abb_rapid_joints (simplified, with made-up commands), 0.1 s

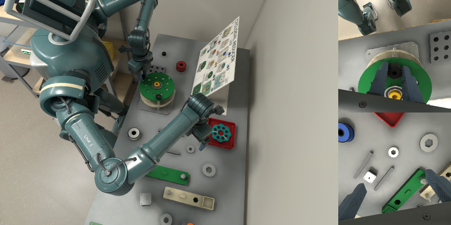R joints 101 60 -89 98 -83 101 6, 462 -319 181, 0 0 -100, 54 -84 0, 106. L joints 108 18 -94 124 106 -82 63, 282 12 146, 0 0 -100, 66 75 0, 24. Torso joints 373. Base. Camera 330 -622 883, 7 50 -86, 100 -8 3
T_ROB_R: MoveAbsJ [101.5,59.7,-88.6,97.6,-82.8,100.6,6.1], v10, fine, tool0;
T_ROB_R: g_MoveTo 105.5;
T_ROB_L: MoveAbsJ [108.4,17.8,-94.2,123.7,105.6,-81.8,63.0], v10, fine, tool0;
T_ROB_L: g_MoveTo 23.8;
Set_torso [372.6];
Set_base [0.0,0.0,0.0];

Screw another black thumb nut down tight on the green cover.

T_ROB_L: MoveAbsJ [107.6,17.7,-95.0,123.9,104.3,-81.3,63.2], v40, fine, tool0;
T_ROB_L: g_MoveTo 16.9;
Set_base [-0.1,-0.2,0.0];
